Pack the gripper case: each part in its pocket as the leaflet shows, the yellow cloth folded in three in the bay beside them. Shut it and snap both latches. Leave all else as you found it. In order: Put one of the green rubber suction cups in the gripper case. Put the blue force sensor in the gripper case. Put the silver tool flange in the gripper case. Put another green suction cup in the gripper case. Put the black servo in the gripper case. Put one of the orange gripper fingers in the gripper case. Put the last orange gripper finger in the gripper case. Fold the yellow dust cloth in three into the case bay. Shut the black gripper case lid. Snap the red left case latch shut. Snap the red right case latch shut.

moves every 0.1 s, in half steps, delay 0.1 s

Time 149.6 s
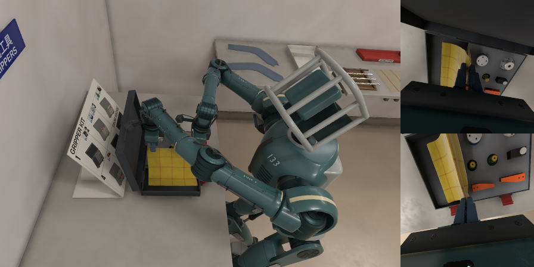C545 R511718437483599500497500600002e534670511 L473718434499600500496500600007e521664377

R500482477 L498480477e495478474
R499482479 L500480477
R499480479 L500480477
R500480477 L499480479
R500480477e489480480 L498480477
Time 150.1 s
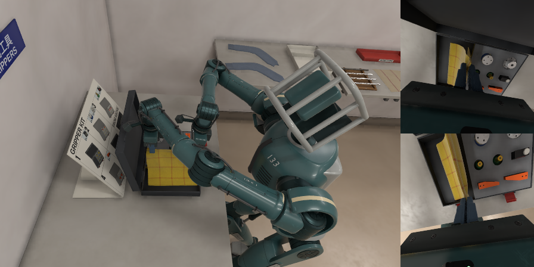C545 R511713431483599500497500600002e530667505 L473713428499600500496500600007e519659369

R500480477 L498478477
R500480475 L500480477
R500480477 L500482477
R498482477 L499482475
R499484475 L500482475
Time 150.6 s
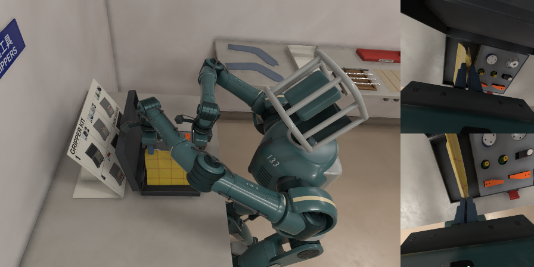C545 R511708425483599500497499600002e527663499 L472708422499600500496500600007e518655362

R501484473 L500484475
R501484473 L501484473
R501484473 L501484473e501482473
R501484473 L499484473
R501484473 L499484473
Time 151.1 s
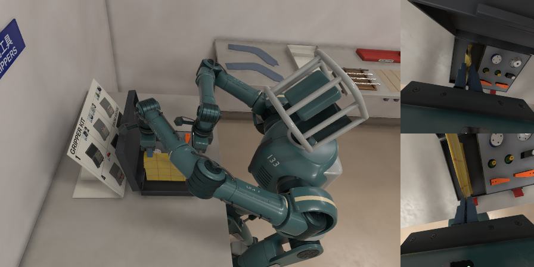C545 R511703417483599500497499600002e523659492 L472703414499600500496500600007e518651355

R501486473 L500484475
R500486475 L500484475
R502486478 L500488477
R501488482 L499490479
R500492485 L500492485
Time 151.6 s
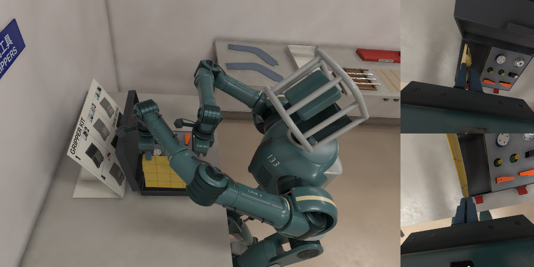C545 R511699410483599500497499600002e521656485 L473699407500600500496500600007e518648348

R500494492498500499500 L500494492
R501496496
hold
hold
hold
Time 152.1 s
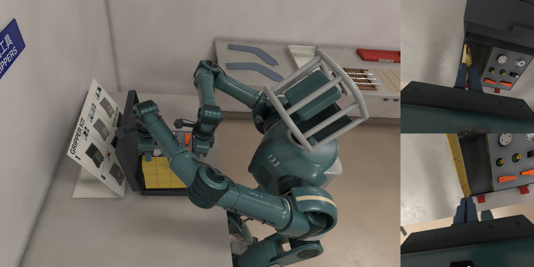C545 R511698408483599499497500600002e520655483 L473698406500600500496500600007e518648346

hold
hold
hold
hold
hold
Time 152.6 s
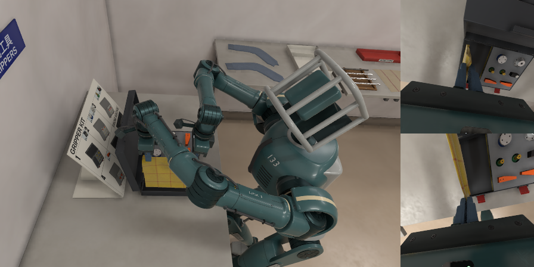C545 R511698408483599499497500600002e520655483 L473698406500600500496500600007e518648346

hold
hold
hold
hold
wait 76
R501500504 L499500504
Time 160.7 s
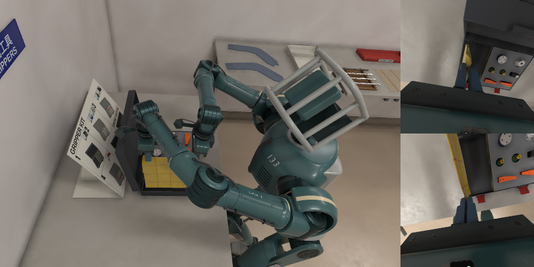C545 R511698408483599499497500600002e520655483 L473698406500600500496500600007e518648346

R500502508 L500500506
R501502513 L501500513
R500500516 L500500516
R498500522 L501502521
R500502525 L500502525
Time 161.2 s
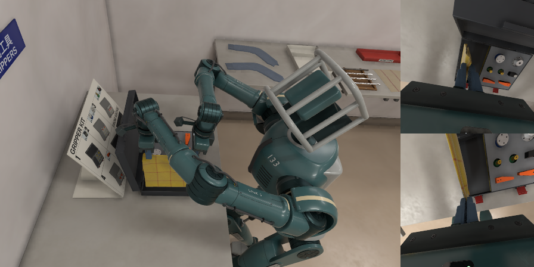C545 R511698412483599499497500600002e521656486 L473698409500600500496500600007e518648349

R499502527 L497500526
R499502527 L500500525
R500502525 L500502525
R500500525 L499502527e506500531
R500500525 L499502527
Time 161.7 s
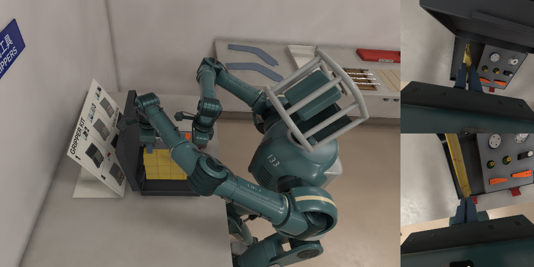C545 R511699419483599499497500600002e524658492 L473699416500600500496500600007e519650356

R499500527 L499502527
R499502527 L499504527
R500502525 L499502527
R500502525 L499502527
R500506525 L498504524
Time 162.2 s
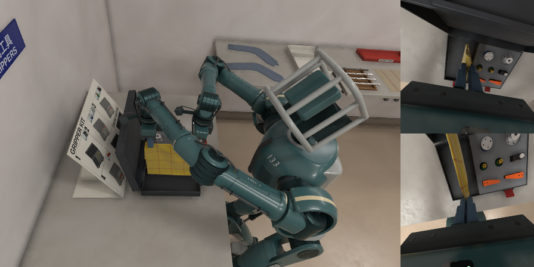C545 R510699426483599499497500600002e527659499 L472699423500600500496500600007e520651365

R500512523 L499510520
R501516519 L497516518
R499518512e507504512 L497520512
R499520504 L499522502
R500520494 L500522492
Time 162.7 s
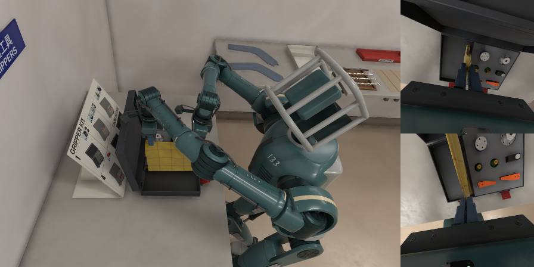C545 R510703431483599499497500600002e530662504 L472703428500600500496500600007e521655372

R499520487 L500520485
R498518483 L499516481
R499518479 L499514481
R502516478 L501514480
R502514478 L502514478
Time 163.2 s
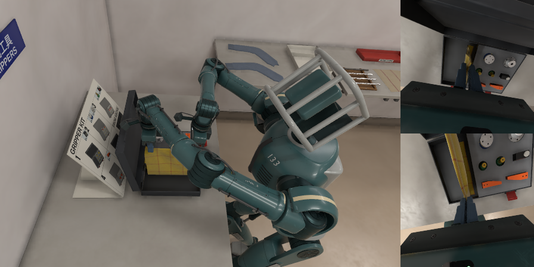C545 R510708427483599499497500600002e528664501 L472708424499600500496500600007e519655366

R501514480 L501516480
R501516480 L501516482
R501516480 L501516480
R503516480 L501518480e498498477
R501516482 L501518480
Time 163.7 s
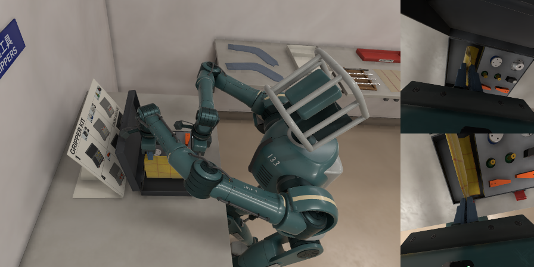C545 R511712421483599499497500600002e524665496 L472713418499600500496500600007e517656358

R501518482 L501516480
R503518480 L503516482
R503518480 L503518482
R501516482 L501518482
R501516482 L501518482
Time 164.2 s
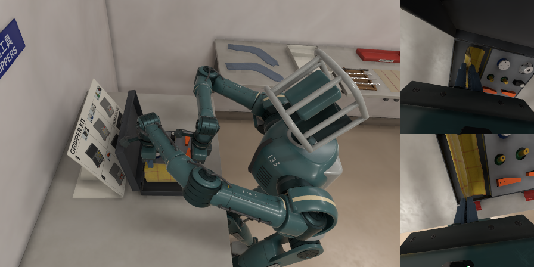C545 R511717416483599499497500600002e521667491 L473717413499600500496500600007e516656352

R501518480 L503518480
R503518480e491500479 L501518480
R503516482 L500514484
R500512485 L499510487
R501510490 L501510490
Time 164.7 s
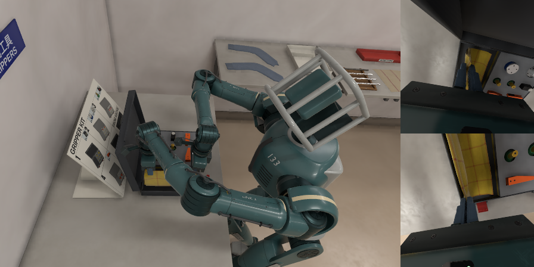C545 R511722410483599499497500600002e519668486 L473722408500600500496500600007e515657346

R500506494 L500506494
R501502496
hold
L500500500
hold
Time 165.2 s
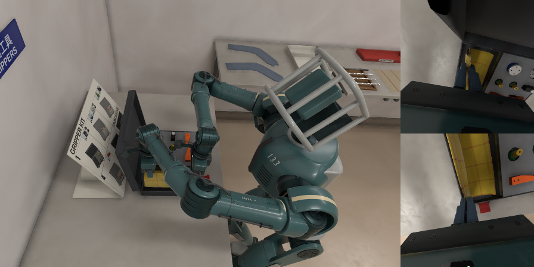C545 R511723409483599499497500600002e518669484 L473723407500600500496500600007e515658345

hold
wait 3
R500502500 L500502500
R502506501 L502506501
R501510502 L502512501
R501514504 L501516502
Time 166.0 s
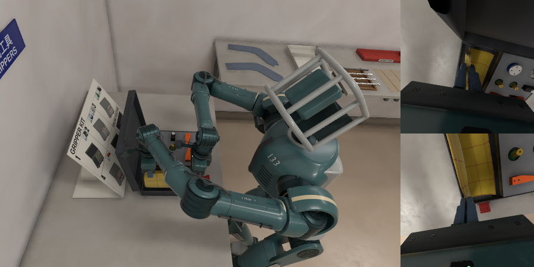C545 R512723409483599499497500600002e518669484 L473724407500600500496500600007e515658345

R502516507 L500516506
R502516509 L502514509
R500514515 L501514513
R501514519 L500512516
R501512519 L501510521
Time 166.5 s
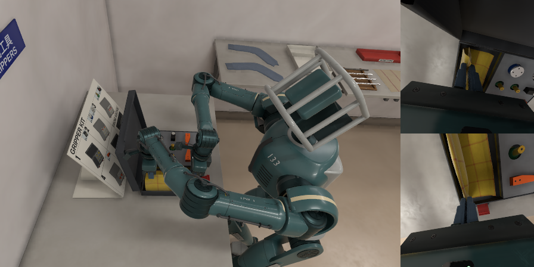C545 R512727411483599499497500600002e519672487 L474728409500600500496500600007e514661346

R501508519 L501508521
R501508521 L501510521
R499510520 L499510518
R499512518 L499510518
R501514519 L499512518
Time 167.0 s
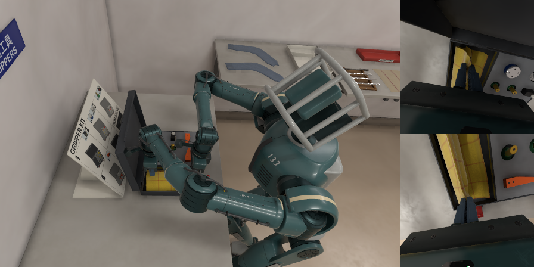C545 R512730417483599499497500600002e521673492 L474731414500600500496500600007e514663352

R502514517 L499514518
R500514516 L499514518
R500514516 L498514516
R500514516 L499516518
R500514516 L498516516e504506522
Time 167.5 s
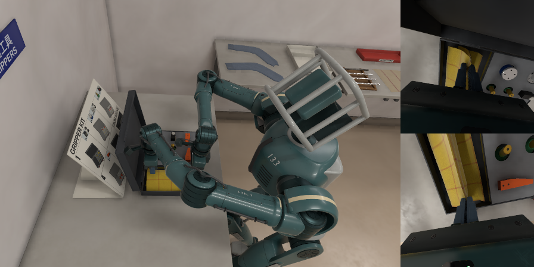C545 R512734422483599499497500600002e523676497 L474734419500600500497500600007e514666357

R500514516 L498516516
R498516514 L498514514
R499516512 L500516515
R501518513 L501518513
R500518515 L501518513
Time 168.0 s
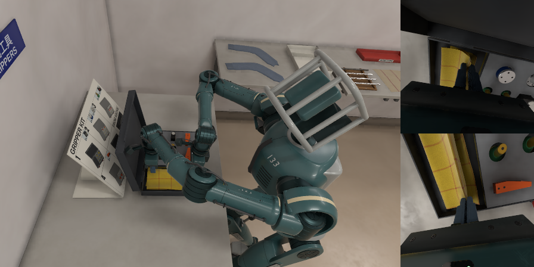C545 R512739426483599499497500600002e526678501 L473739423500600500496500600007e515669363

R499516512 L499516510
R500514508 L500512508
R500510506 L500510506
R500506506 L499506504
L499502502
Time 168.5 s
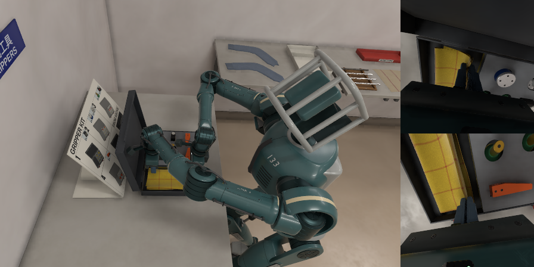C545 R512743429483599499497500600002e528680503 L474743426500600500496500600007e516672366

hold
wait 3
R498500499
L500502500
R500504500 L499504502
R501506502 L499504502
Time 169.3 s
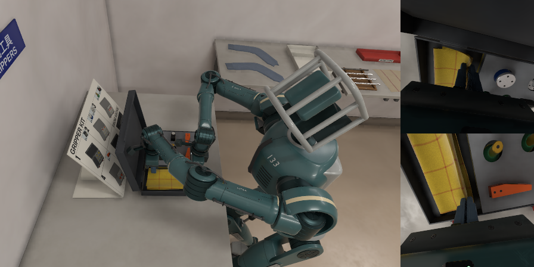C545 R511743429483599499497500600002e528681504 L473743426499600500496500600007e516673366

R501506502 L499506502
R499506502 L499506502
R499506502 L499506502
R499506502 L499506502
Re500494500
